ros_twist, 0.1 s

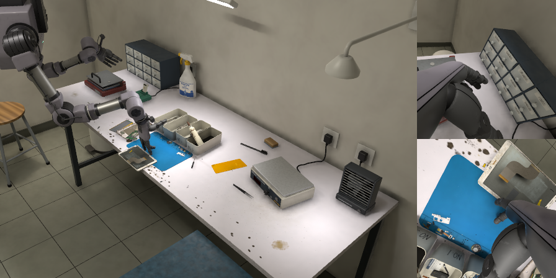R 581 -255 86, 77 42 -48, -45 -19 -87, 96, tips 13 -30 115, 30 144 97, 5 118 123, -20 145 97, -44 122 85. L 425 397 223, 83 -7 -55, 15 -93 34, 96, tips 15 12 123, 26 -105 124, 5 -106 125, -16 -106 122, -40 -102 103. Base. Camera 416 -1943 1156, 20 82 -54, 98 -22 2

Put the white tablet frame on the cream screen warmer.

right_twist: {linear: {x: 0.000, y: 0.000, z: 0.000}, angular: {x: 0.00, y: 0.00, z: 0.00}}
right_gripper: {position: 0.096}
right_thumb: {thumb_x: 0.000, thumb_y: 0.000, thumb_z: 0.000}
right_index: {index_x: 0.001, index_y: -0.004, index_z: -0.013}
right_middle: {middle_x: 0.000, middle_y: 0.000, middle_z: 0.000}
right_ring: {ring_x: 0.000, ring_y: 0.000, ring_z: 0.000}
right_little: {little_x: 0.000, little_y: 0.000, little_z: 0.000}
left_twist: {linear: {x: 0.000, y: 0.000, z: 0.000}, angular: {x: 0.00, y: 0.00, z: 0.00}}
left_gripper: {position: 0.096}
left_thumb: {thumb_x: 0.000, thumb_y: 0.000, thumb_z: 0.000}
left_index: {index_x: 0.000, index_y: 0.000, index_z: 0.000}
left_middle: {middle_x: 0.000, middle_y: 0.000, middle_z: 0.000}
left_ring: {ring_x: 0.000, ring_y: 0.000, ring_z: 0.000}
left_little: {little_x: 0.000, little_y: 0.000, little_z: 0.000}
cmd_vel: {linear: {x: 0.000, y: 0.000}, angular: {z: 0.00}}
